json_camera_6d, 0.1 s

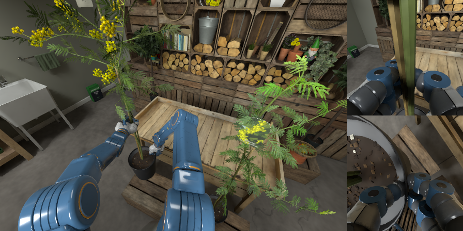R -138 279 1000, -27 67 69, 90 -8 43, 0, tips 0 -10 114, 16 11 117, -15 9 120. L -237 28 758, 8 -49 87, 100 5 -6, 0, tips 0 8 113, 11 -8 119, -19 -10 120. Camera 1770, 0 -76 -65
{"right": {"position": [-0.138, 0.279, 1.000], "rotation": [-0.345, -0.740, 0.577, 0.898, -0.081, 0.432], "gripper": 0.000, "thumb": [0.000, -0.010, 0.114], "index": [0.016, 0.011, 0.117], "middle": [-0.015, 0.009, 0.120]}, "left": {"position": [-0.237, 0.028, 0.758], "rotation": [0.015, -0.872, -0.489, 0.997, 0.053, -0.064], "gripper": 0.000, "thumb": [0.000, 0.008, 0.113], "index": [0.011, -0.008, 0.119], "middle": [-0.019, -0.010, 0.120]}}

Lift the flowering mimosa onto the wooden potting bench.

{"right": {"position": [-0.129, 0.249, 0.971], "rotation": [-0.338, -0.743, 0.577, 0.901, -0.079, 0.426], "gripper": 0.000, "thumb": [0.000, -0.002, 0.110], "index": [0.013, -0.005, 0.104], "middle": [-0.011, -0.007, 0.109]}, "left": {"position": [-0.222, -0.006, 0.726], "rotation": [0.017, -0.863, -0.504, 0.996, 0.059, -0.068], "gripper": 0.000, "thumb": [0.001, -0.003, 0.105], "index": [0.016, 0.006, 0.111], "middle": [-0.015, 0.006, 0.112]}}
